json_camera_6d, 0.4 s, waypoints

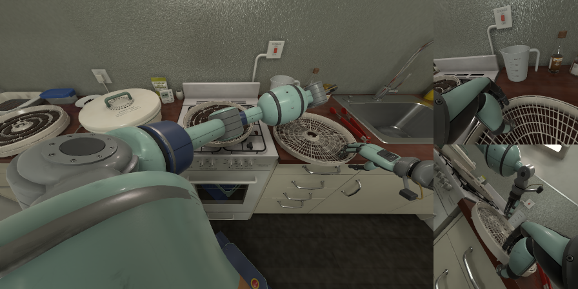R 510 62 563, -1 29 96, -45 -85 26, 33, tips 15 22 124, 21 71 126, 4 71 125, -12 71 122. L 365 -143 695, 38 50 78, 45 64 -62, 33, tips 15 -23 124, 21 -71 126, 4 -71 125, -13 -72 122. Camera 1376, -1 -69 -72
{"right": {"position": [0.510, 0.062, 0.563], "rotation": [-0.892, 0.430, -0.138, -0.451, -0.854, 0.257], "gripper": 0.033, "thumb": [0.015, 0.022, 0.124], "index": [0.021, 0.071, 0.126], "middle": [0.004, 0.071, 0.125], "ring": [-0.012, 0.071, 0.122]}, "left": {"position": [0.365, -0.143, 0.695], "rotation": [0.809, -0.588, -0.015, 0.453, 0.638, -0.623], "gripper": 0.033, "thumb": [0.015, -0.023, 0.124], "index": [0.021, -0.071, 0.126], "middle": [0.004, -0.071, 0.125], "ring": [-0.013, -0.072, 0.122]}}

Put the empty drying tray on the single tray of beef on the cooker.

{"right": {"position": [0.511, 0.062, 0.563], "rotation": [-0.892, 0.431, -0.140, -0.453, -0.854, 0.257], "gripper": 0.026, "thumb": [0.015, 0.027, 0.124], "index": [0.021, 0.065, 0.126], "middle": [0.004, 0.066, 0.125], "ring": [-0.012, 0.066, 0.122]}, "left": {"position": [0.365, -0.143, 0.695], "rotation": [0.809, -0.588, -0.014, 0.453, 0.638, -0.623], "gripper": 0.033, "thumb": [0.015, -0.023, 0.125], "index": [0.021, -0.071, 0.126], "middle": [0.004, -0.071, 0.126], "ring": [-0.013, -0.072, 0.122]}}
